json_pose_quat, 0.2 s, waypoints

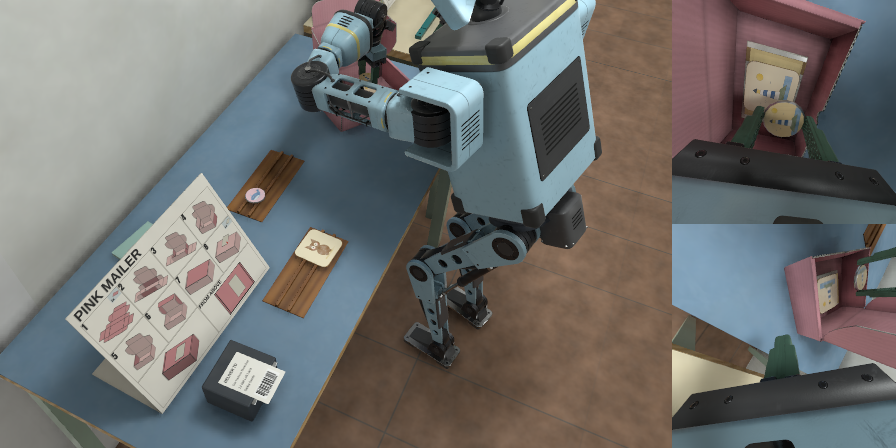R 401 -272 924, 21 58 -79, 27 74 62, 0. L 452 -21 915, 0 0 -100, -95 32 0, 55. Base. Camera -465 1170 2041, 42 -48 -77, -75 -66 0
{"right": {"position": [0.401, -0.272, 0.924], "rotation": [0.057, 0.163, 0.931, 0.321], "gripper": 0.000}, "left": {"position": [0.452, -0.021, 0.915], "rotation": [0.002, 0.584, -0.812, -0.002], "gripper": 0.055}, "base": [0.000, 0.000, 0.000]}

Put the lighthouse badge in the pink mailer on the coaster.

{"right": {"rotation": [0.056, 0.163, 0.931, 0.322]}, "left": {"position": [0.473, -0.036, 0.892], "rotation": [0.001, 0.584, -0.812, 0.001], "gripper": 0.050}}
